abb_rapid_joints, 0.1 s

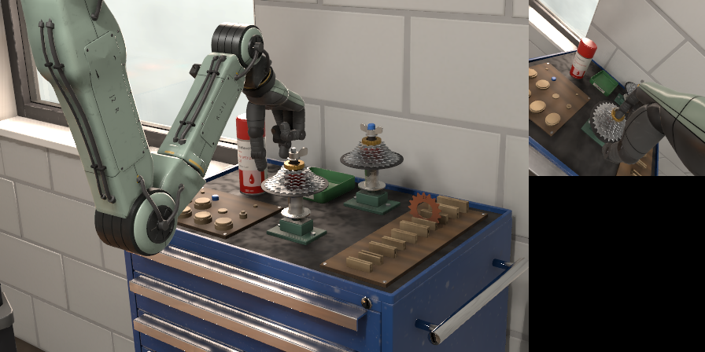R joints -27 7 128 2 -99 -2, 492 236 171, -1 0 -100, 87 49 -1, 37, tips 19 17 148, 20 93 149, 8 53 90, -13 48 79. Torso joints 841. Base. Camera -190 -1109 656, 42 85 -33, 89 -45 -5
MoveAbsJ [-26.8,6.9,128.3,1.7,-98.6,-2.0], vmax, fine, tool0;
g_MoveTo 37.0;
Set_thumb [19.3,16.6,148.2];
Set_index [20.3,92.7,149.4];
Set_middle [7.9,52.6,89.8];
Set_ring [-13.4,48.0,79.3];
Set_torso [840.7];
Set_base [0.0,0.0,0.0];

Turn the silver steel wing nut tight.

MoveAbsJ [-27.6,7.4,127.7,1.4,-98.4,-1.6], vmax, fine, tool0;
g_MoveTo 38.1;
Set_thumb [20.1,16.5,148.2];
Set_index [20.3,95.7,150.4];
Set_middle [7.9,52.6,89.9];
Set_ring [-13.4,48.3,78.9];
Set_base [0.1,0.0,0.0];
